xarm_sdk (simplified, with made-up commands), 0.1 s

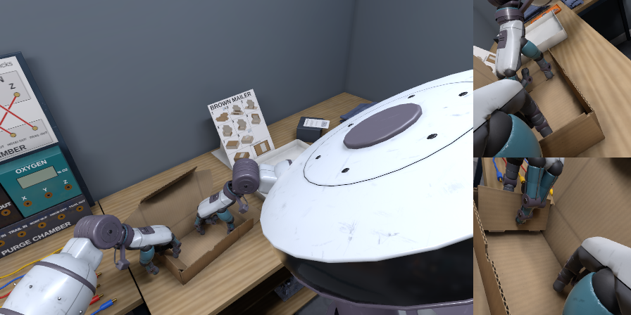R 668 -77 23, 0 0 -100, 65 76 0, 49, tips 21 10 153, 21 106 154, 9 54 93. L 637 116 53, 1 -1 -100, -17 99 -1, 31, tips 21 -24 153, 21 -97 155, 8 -54 93. Base. Camera 16 202 808, 70 -42 -57, -56 -82 -9
right.set_servo_cartesian([667.5, -77.0, 22.5, 179.8, 0.2, 139.8])
right.set_gripper_position(354)
right.move_thumb(21.1, 10.1, 153.2)
right.move_index(21.2, 105.6, 154.5)
right.move_middle(8.6, 54.5, 93.0)
left.set_servo_cartesian([637.2, 116.5, 53.4, -179.4, 0.6, -170.1])
left.set_gripper_position(218)
left.move_thumb(21.4, -24.5, 152.9)
left.move_index(21.0, -97.0, 155.0)
left.move_middle(8.1, -53.8, 93.0)
base.move(0.0, 0.0, 0.0)

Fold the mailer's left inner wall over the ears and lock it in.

right.set_servo_cartesian([667.0, -77.9, 2.2, 180.0, 0.0, 139.8])
right.set_gripper_position(336)
right.move_thumb(23.0, 12.7, 153.8)
right.move_index(21.6, 106.2, 155.0)
right.move_middle(8.8, 54.5, 93.0)
left.set_servo_cartesian([640.6, 117.7, 42.4, -179.8, 0.4, -170.0])
left.set_gripper_position(188)
left.move_thumb(21.3, -24.9, 152.9)
left.move_index(21.9, -88.7, 154.1)
left.move_middle(8.0, -53.9, 93.4)
base.move(0.2, 0.1, 0.0)
